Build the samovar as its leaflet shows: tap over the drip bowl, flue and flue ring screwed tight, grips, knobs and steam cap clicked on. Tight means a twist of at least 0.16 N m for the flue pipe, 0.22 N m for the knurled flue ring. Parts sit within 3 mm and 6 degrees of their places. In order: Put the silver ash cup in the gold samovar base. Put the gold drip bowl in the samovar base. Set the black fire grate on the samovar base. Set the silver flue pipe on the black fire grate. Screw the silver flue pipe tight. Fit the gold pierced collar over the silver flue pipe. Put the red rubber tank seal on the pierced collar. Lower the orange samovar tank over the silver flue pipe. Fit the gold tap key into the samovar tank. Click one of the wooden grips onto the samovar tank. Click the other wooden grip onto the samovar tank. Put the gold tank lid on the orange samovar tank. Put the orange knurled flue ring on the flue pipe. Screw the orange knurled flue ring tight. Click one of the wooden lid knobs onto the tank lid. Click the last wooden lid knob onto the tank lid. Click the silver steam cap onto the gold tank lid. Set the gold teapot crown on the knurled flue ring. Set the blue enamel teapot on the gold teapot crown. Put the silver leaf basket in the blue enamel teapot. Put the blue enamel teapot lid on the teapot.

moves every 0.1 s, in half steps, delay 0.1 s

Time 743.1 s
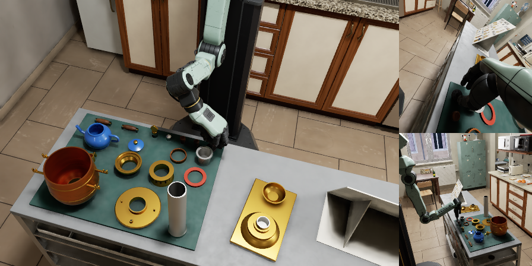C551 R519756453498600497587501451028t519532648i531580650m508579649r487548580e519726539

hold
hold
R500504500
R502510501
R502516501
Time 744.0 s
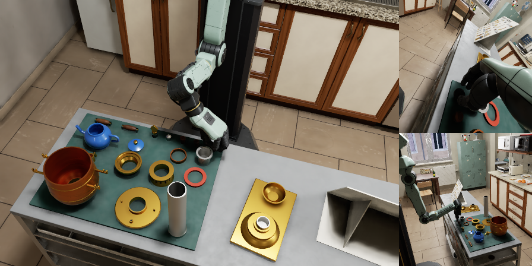C551 R519761453498600497587501451028t519532648i531580650m508579649r487548580e520726540

R500510500
R500504500
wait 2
Rt500503500i500497500m500497500
Rt500504500i500495500m500496500
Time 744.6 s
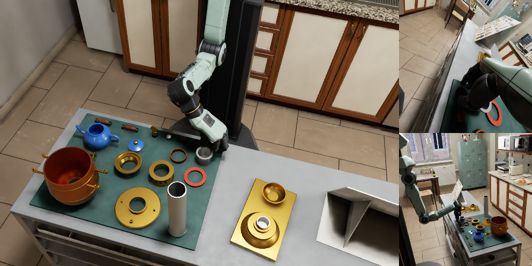C551 R519762453498600497587501451028t519532648i531580650m508579649r487548580e520726540

Rt500504500m500496500
Rt500504500i500495500m500496500
Rt500503500i500495500m500496500
Rt500503500i500495500m500496500
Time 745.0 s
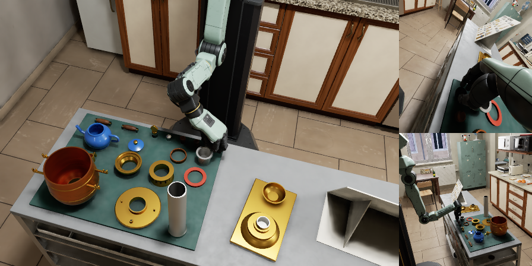C551 R519762453498600497587501451017t520538648i531573650m508574650r487548580e520726540

Rt500504500i500495500m500496500
Ri500495500m500496500
Rt500504500i500495500m500496500
Rt500504500i500494500m500495500
